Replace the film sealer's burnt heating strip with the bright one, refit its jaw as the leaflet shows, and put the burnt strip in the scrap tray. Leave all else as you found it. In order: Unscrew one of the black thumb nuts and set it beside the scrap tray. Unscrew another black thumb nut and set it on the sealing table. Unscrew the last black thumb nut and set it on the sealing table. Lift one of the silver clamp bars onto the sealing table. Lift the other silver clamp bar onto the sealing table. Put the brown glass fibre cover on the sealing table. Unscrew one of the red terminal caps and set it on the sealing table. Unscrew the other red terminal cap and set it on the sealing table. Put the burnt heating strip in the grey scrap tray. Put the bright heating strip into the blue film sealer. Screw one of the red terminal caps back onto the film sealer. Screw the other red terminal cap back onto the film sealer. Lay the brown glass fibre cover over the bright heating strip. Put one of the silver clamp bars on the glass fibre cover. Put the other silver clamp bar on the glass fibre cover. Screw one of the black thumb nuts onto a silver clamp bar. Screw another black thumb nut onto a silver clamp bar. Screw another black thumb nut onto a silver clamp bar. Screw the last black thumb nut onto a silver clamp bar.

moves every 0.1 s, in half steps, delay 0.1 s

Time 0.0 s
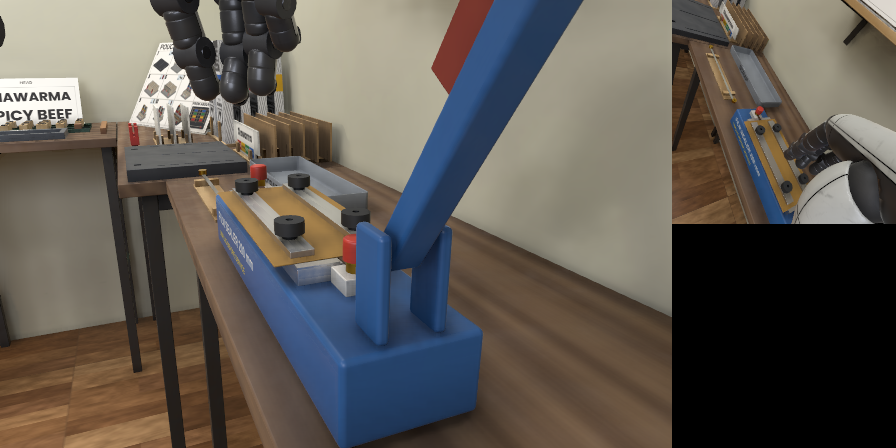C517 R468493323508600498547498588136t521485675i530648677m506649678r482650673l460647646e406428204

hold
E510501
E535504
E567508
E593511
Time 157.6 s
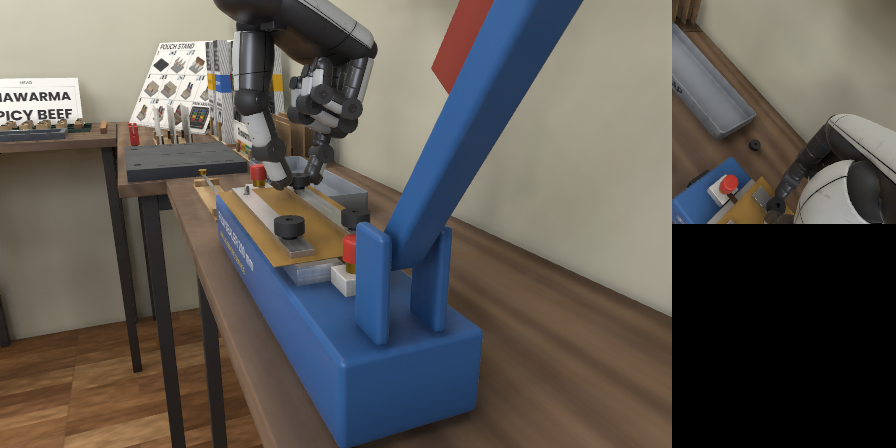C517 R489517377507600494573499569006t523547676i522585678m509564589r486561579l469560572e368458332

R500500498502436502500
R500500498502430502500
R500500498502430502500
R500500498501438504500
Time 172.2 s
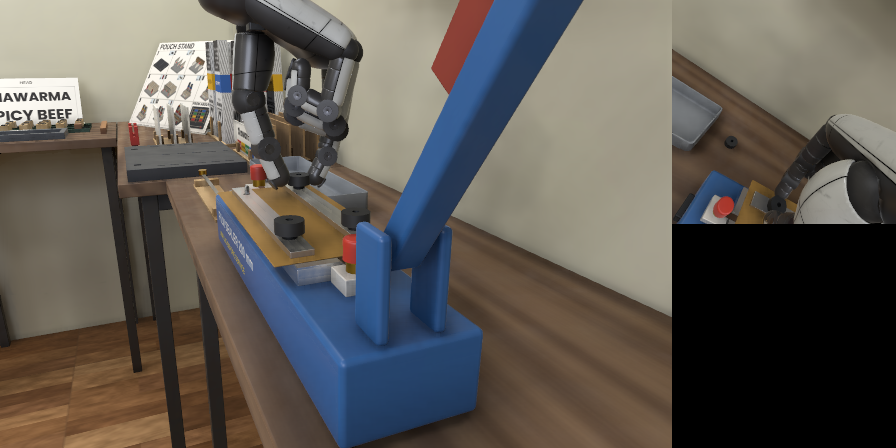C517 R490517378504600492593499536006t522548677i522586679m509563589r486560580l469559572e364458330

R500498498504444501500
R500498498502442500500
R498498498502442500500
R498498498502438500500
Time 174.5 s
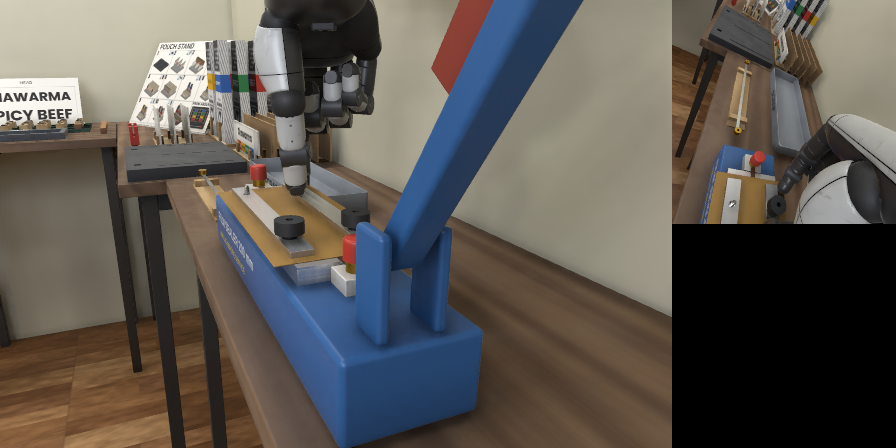C517 R490517375507600501502498600019t521539677i521595678m509562596r486558585l469556577e393461334

Rm499500503r500501505l500501504
R498498500500506500500m500500503r500500503
R498498500500526500500m500500503r500500503l501500502
R498498500500546498500m500500503
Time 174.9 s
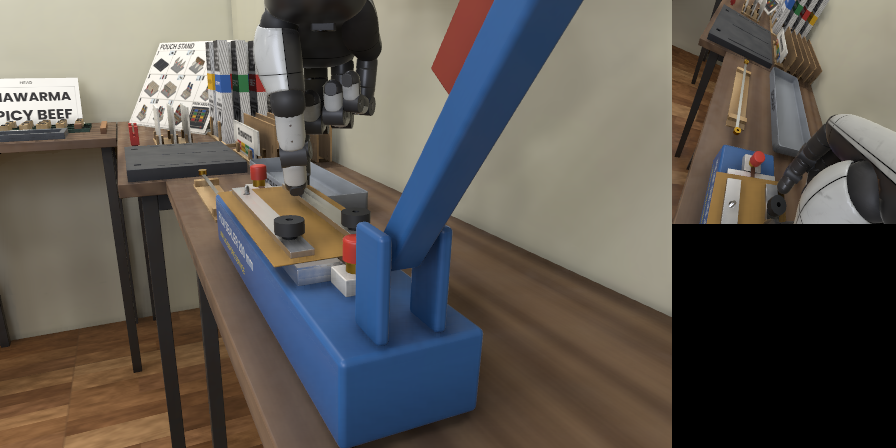C517 R490517375507600501504499600019t521538677i521595678m509562602r486557592l469556583e392460334

R498496500500562498500
R498496500500572498500
R498498498500570498500
R498498498501564496500
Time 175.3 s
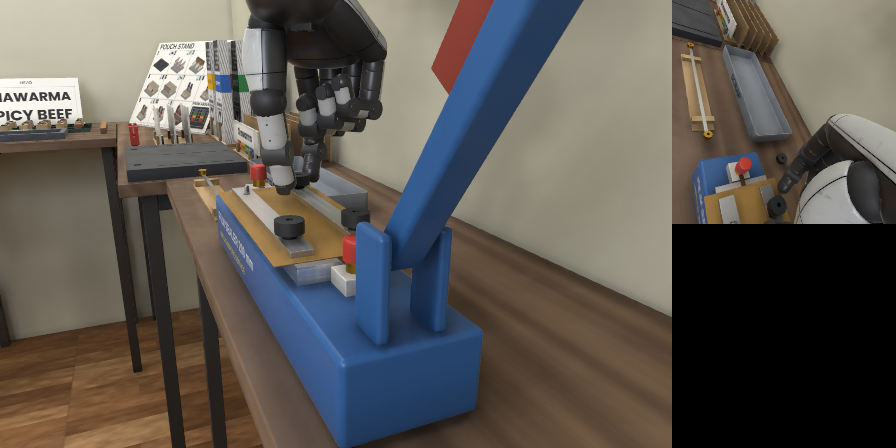C517 R490517376506600498545499589019t521538677i521595678m509562605r486557594l470556584e379458333

R498498498499560496500
R498496500499558496500
R498498500498556498500
R498498500498556498500
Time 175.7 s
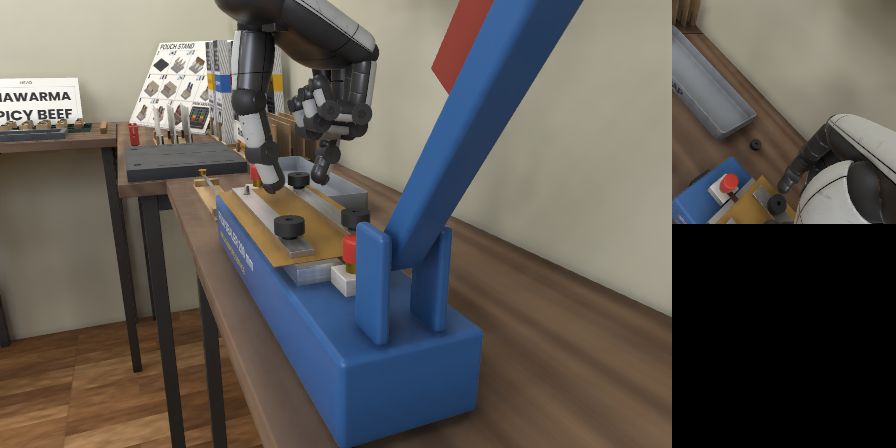C517 R489517376505600495580499560019t521538677i521595678m509562605r486557594l470556584e367458332

R500498498498556498500
R500498500498554498500
R500498500498556498500
R500498500498556498500
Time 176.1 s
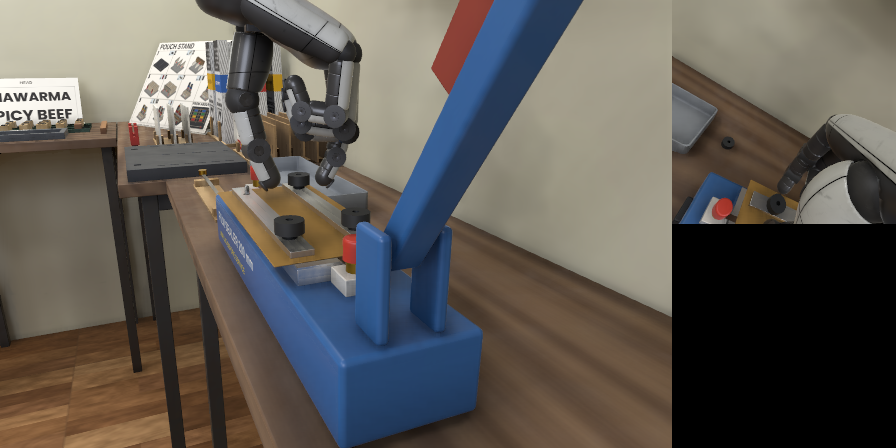C517 R490517377502600494598499522019t521538677i521595678m509562605r486557594l470556584e363458330

R502498500498560500500
R502498500496568499500
R502498500496576499500
R500498500498582502500
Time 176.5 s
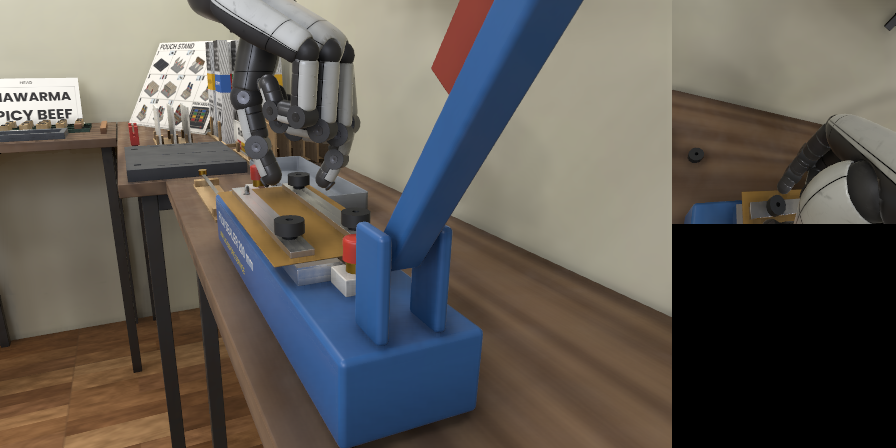C517 R491517378500600493597499477019t521538677i521595678m509562605r486557594l470556584e367458330

R502498500498588502500
R502500500498584502500
R502502502497568504500
R500502500497542504500
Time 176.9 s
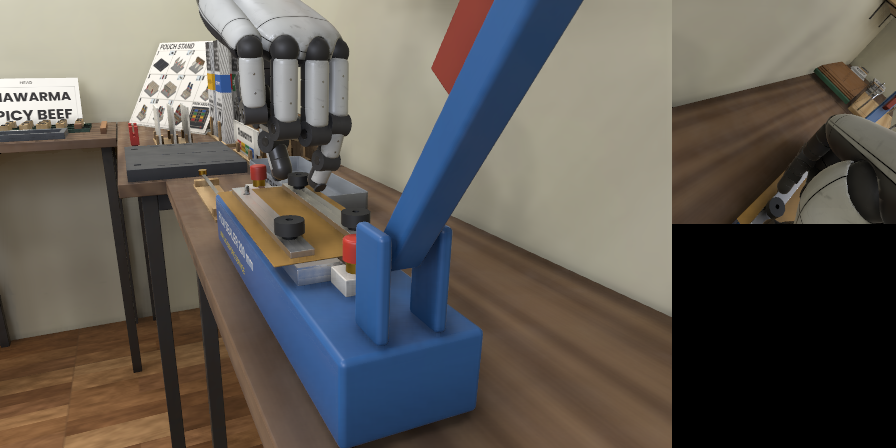C517 R492517378497600495565498424019t521538677i521595678m509562605r486557594l470556584e381459339

R500500500498518502500
hold
R498498498500500502500
R498500498
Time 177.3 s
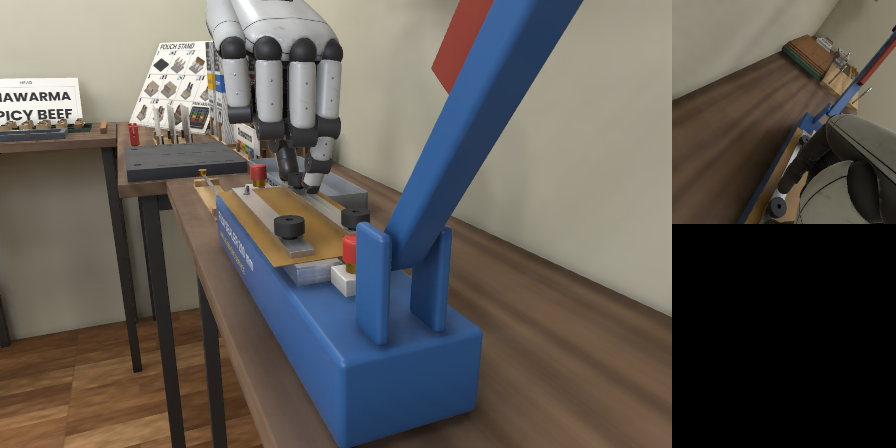C517 R493517378495600495549498413019t521538677i521595678m509562605r486557594l470556584e387460343

Rt500505500i500494500
hold
Rt500505500i500494500
Rt500505500i500494500
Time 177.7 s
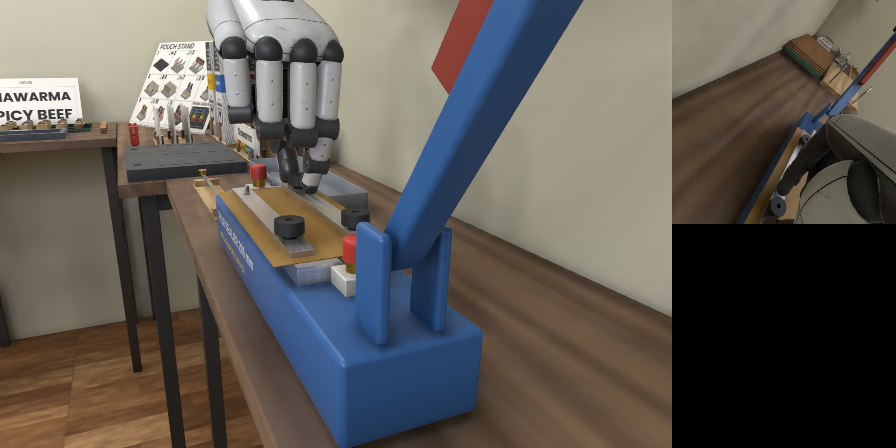C517 R493517378494600495549498413013t521542677i522590678m509562605r486557594l470556584e387460343

Rt500504500i501494500
Rt500500499i501493500
Rt500503499i500496499r500500499
Rt501508498i501493497m500500497r500500497l500500498
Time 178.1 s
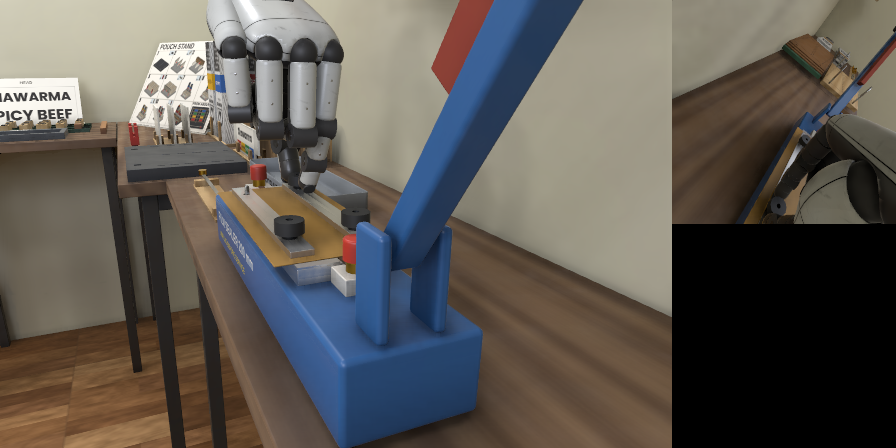C517 R493517378494600495549498413008t521545677i522586679m509562605r486557594l470556584e387460343

Rt501512497i502490496m500500495r500500496l500500496
Rr500500496l501500496
R500498500500490500500m500500495r500500496l501501496
R498498500500470500500m500500496r500500496l501501497
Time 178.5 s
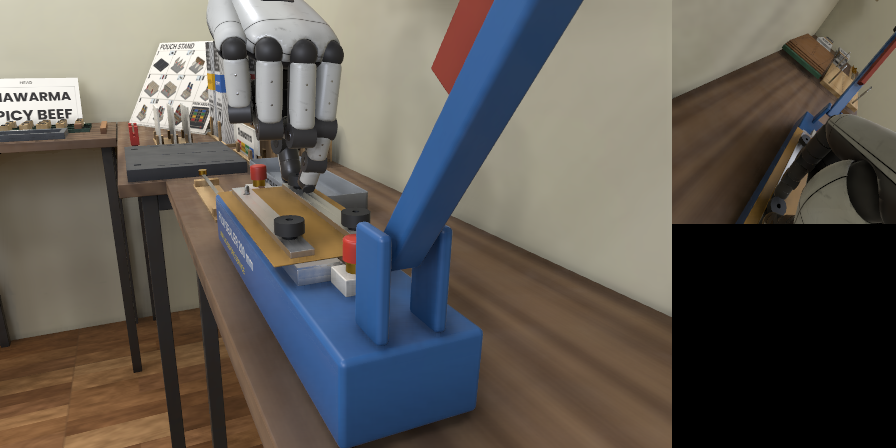C517 R493517378494600495549498413006t522546676i523585678m509562601r486557590l470556581e387460343

R498498498500444500500t501508498i501491497m500500496r500501496l500501497
R498498498500418500500t501507499i501492498m500500496r500501496l500501497
R498496498502408498500t501508498i501491497m500500496r500501496l500501497
R497496495503410496500t500509497i501490497m500500496r499501496l500501497
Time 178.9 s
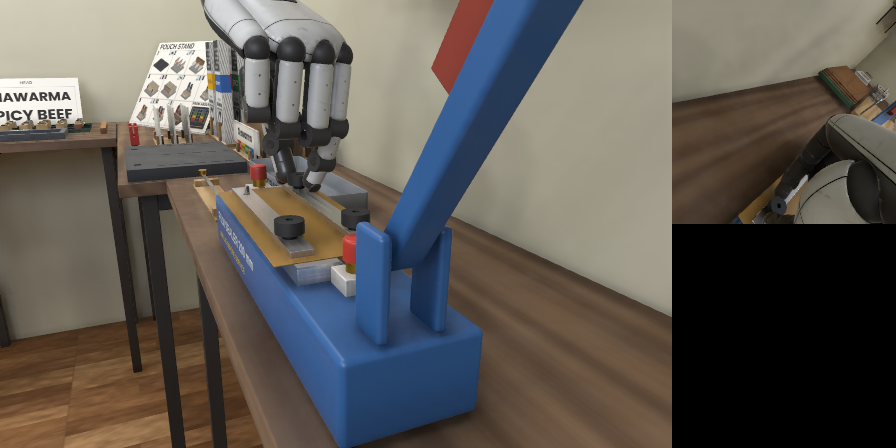C517 R492517378495600492573499431006t522546676i522585678m509562596r486558585l470557577e378458337

R497496495503420496500t500510497m500500496l500501497
R499496496503430496500m500501496r499502498
R499498496504438499500r500502498l500501499
R498498498504444499500
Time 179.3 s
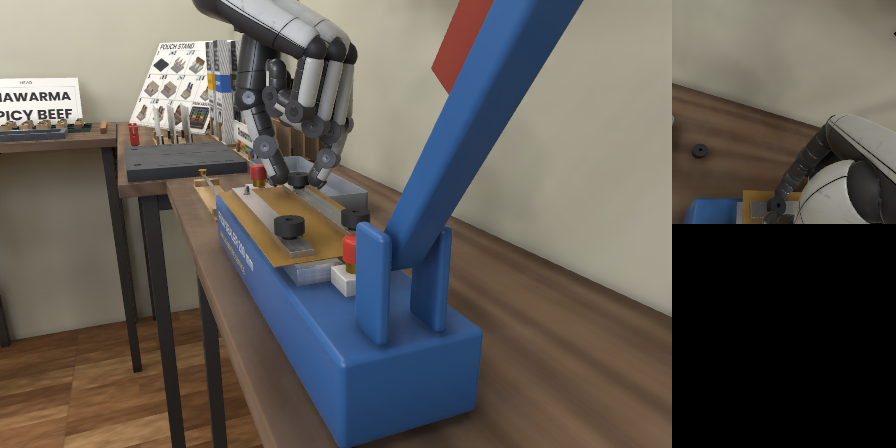C517 R491517378500600491600499495007t523546676i522585678m509563590r486559581l469559573e366458330

R499498496502444498500
R499498496502446498500
R499498496502446498500
R499498496502444498500
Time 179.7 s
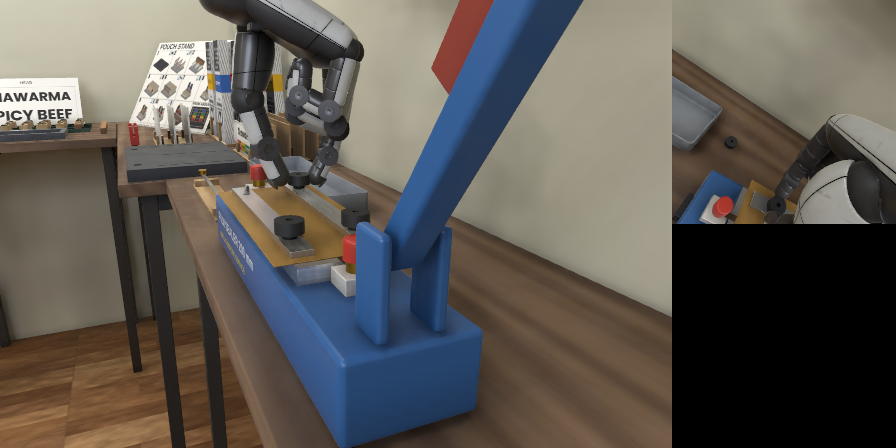C517 R490517377504600492593499536007t523547676i522586678m509564589r486560580l469560572e364458330

R499498496502442500500
R499498496504442501500
R498498498504442501500t499508498i502488497r499501499
R498498498502438502500
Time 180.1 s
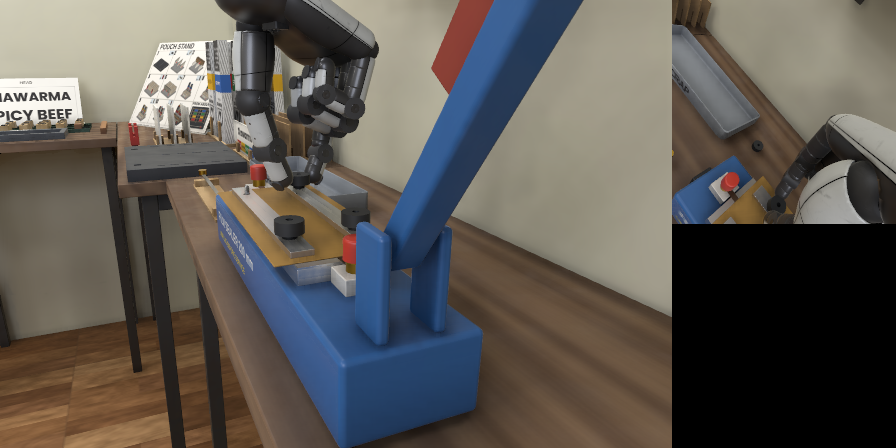C517 R489517376507600495570498572006t523547676i522586678m509564589r486560580l469560572e370458332

R500498498500432502500
R501498496502428502500
R501498496502434502500
R501498496501446504500
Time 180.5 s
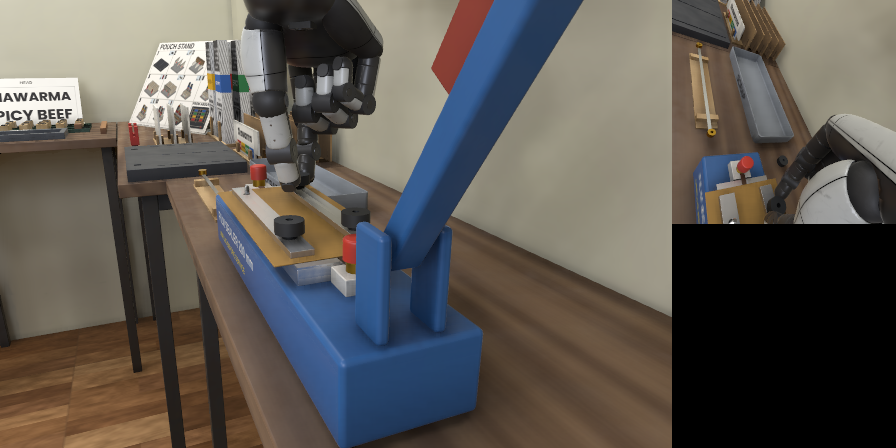C517 R489517375509600499527498596007t522547676i522586679m509563589r485561579l469560572e383459334

R498498498499468504500
hold
hold
Rt499506498i501490497
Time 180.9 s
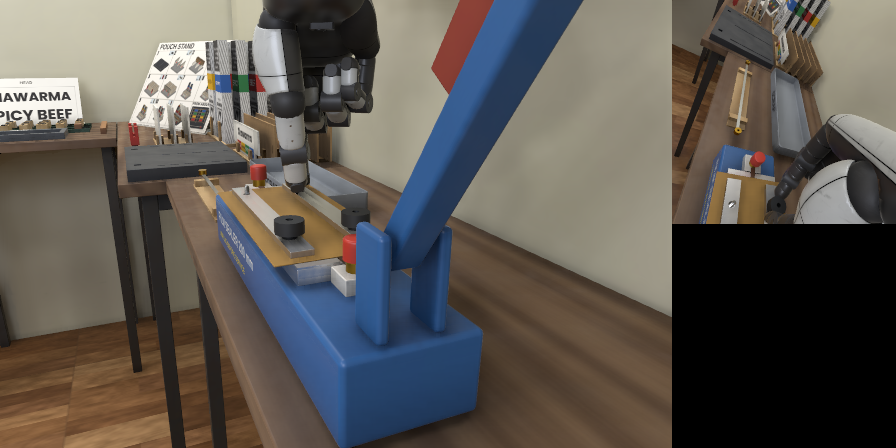C517 R490517375508600502501498600007t522547676i522586679m509563589r485561579l469560572e393461334

Rt500502499i501496499
Rt500499500i500501500
Rt500499500i500501500
Rt500498500i500501500
Rt500498500i500502500
Rt500495500i499505499m500500502r500499501l500499501
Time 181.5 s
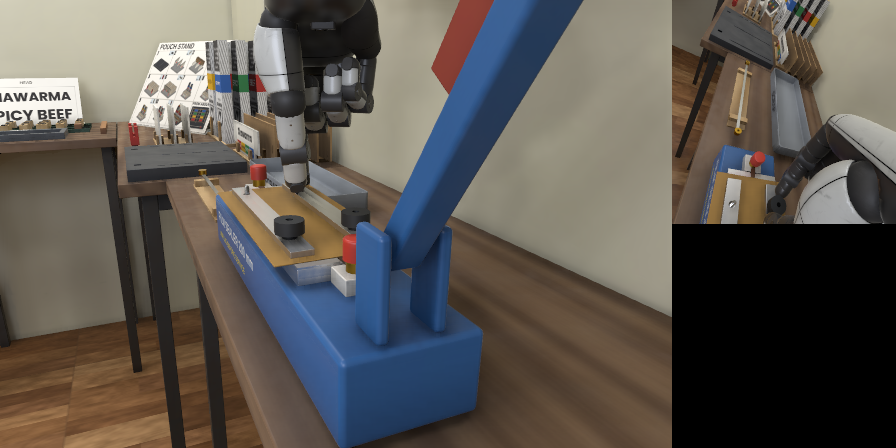C517 R490517375508600502502498600010t522545676i522589679m509563589r485561579l469560572e393461334

Rt500495500i499507499m500499507r500500505l501497504
Ri499504499m500499505r500498505l502496506
Ri500501500m499499510r500498509l500499506
Rm499500506l500499504
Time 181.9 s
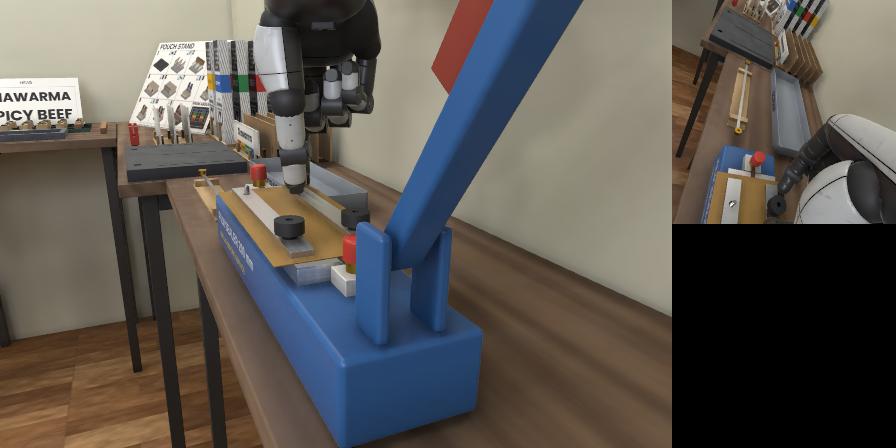C517 R490517375507600502502498600018t522540676i521595678m509562594r485559584l469557576e393461334

Ri500499500m500501506r500501505
R498500500500502500500m500500503r500500503l501500502
R498500500500518500500m500500503r500500503l501500502
R498498500500540498500m500500503r500499502l501500502
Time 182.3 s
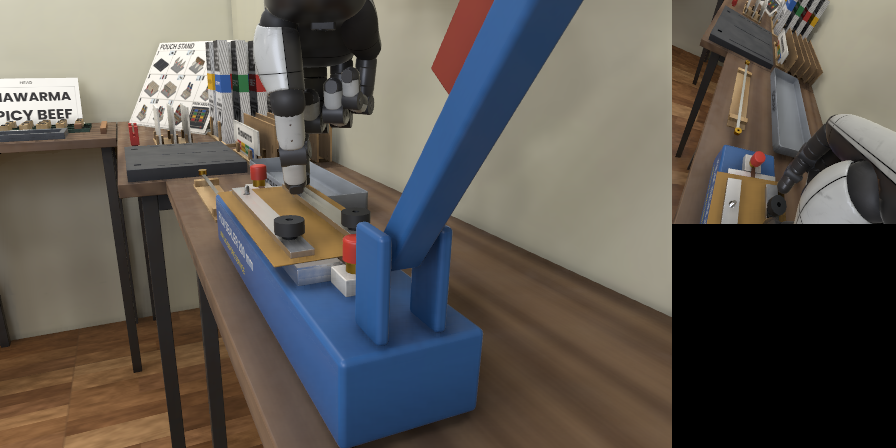C517 R490517375507600501502498600018t522540676i522595678m509562602r486558591l469556581e393461334

R498496500500558498500m500500503l500500502
R498496500500568498500r500499501l500500502
R498496500500570498500
R498496500501566496500
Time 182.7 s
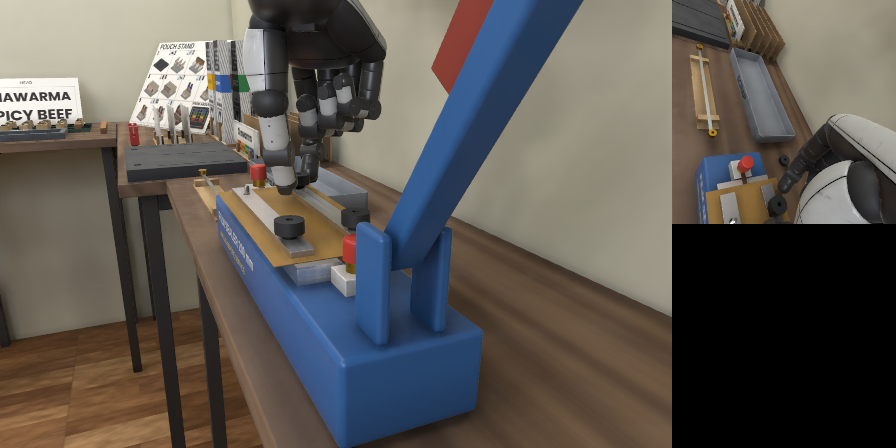C517 R490517376506600498540499592017t522540676i522595678m509561605r486557594l469556584e381458333

R498496500499562496500
R498496498499560496500
R500498500499558496500
R500498500498556498500
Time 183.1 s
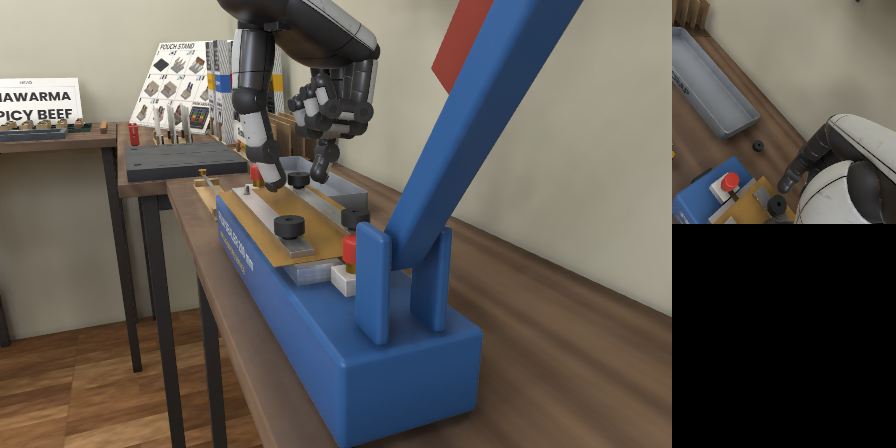C517 R489517376505600495578499563017t522540676i522595678m509561605r486557594l469556584e368458332

R500496500498554498500
R498496500498554498500
R498498500498556498500
R500498500498556498500
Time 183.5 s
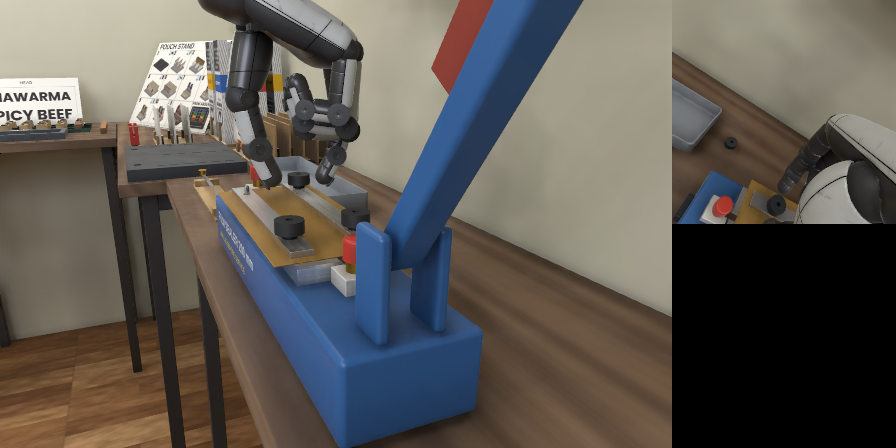C517 R490517377503600493596499526017t522540676i522595678m509561605r486557594l469556584e363458330

R502498500498556500500
R502498500498566500500
R502498500498578500500
R502498500498588500500
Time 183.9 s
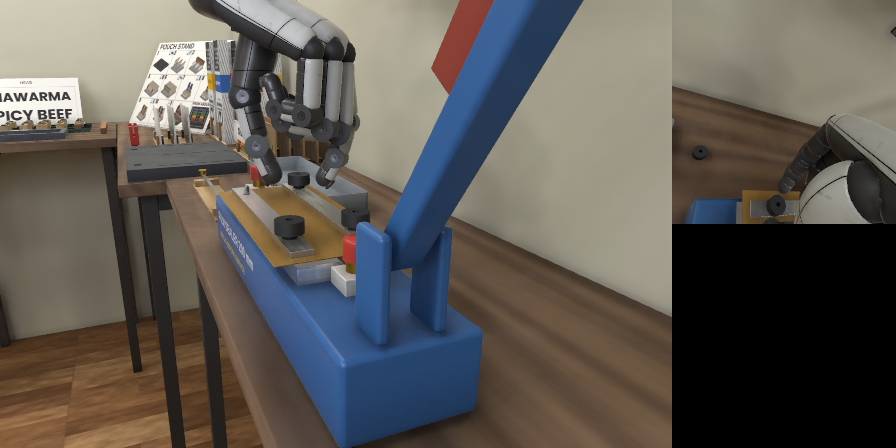C517 R490517378500600493598499482017t522540676i522595678m509561605r486557594l469556584e366458330

R502498500498594502500
R502500500495588503500
R500502500497572504500
R500502500498546502500
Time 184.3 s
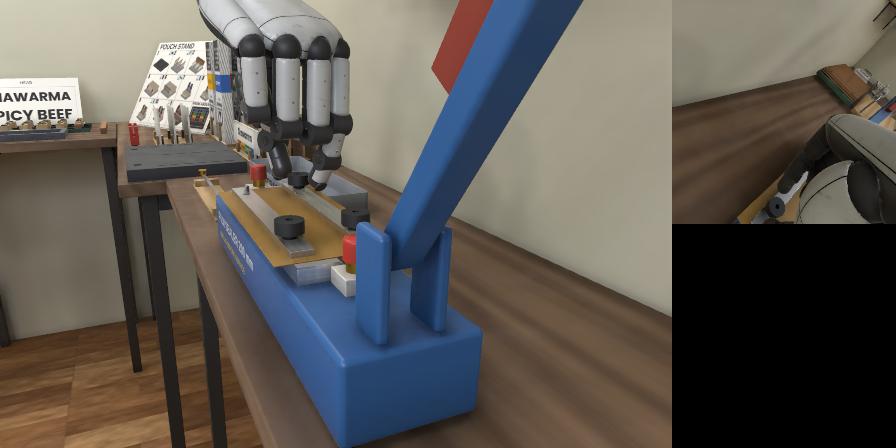C517 R492516378496600495566499425017t522540676i522595678m509561605r486557594l469556584e381459339

R498500500498520502500
R498500500
hold
R500500498500500502500
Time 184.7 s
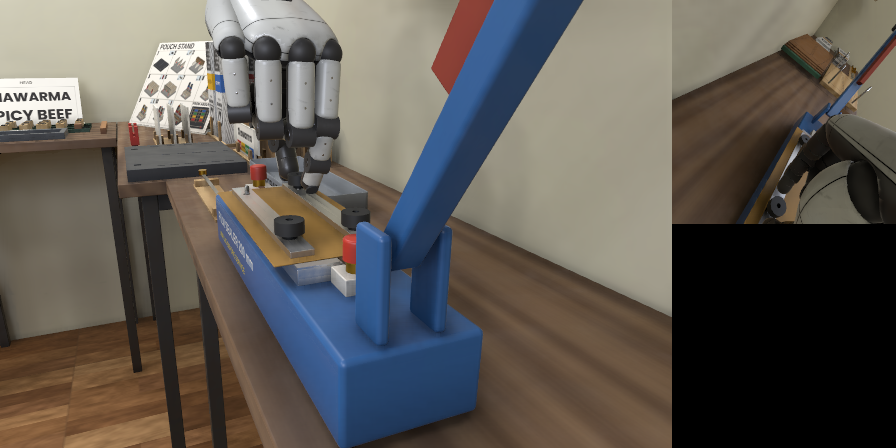C517 R492517378495600495549498413017t522540676i522595678m509561605r486557594l469556584e387460343

hold
hold
Rt500503501i500495500
R498498500
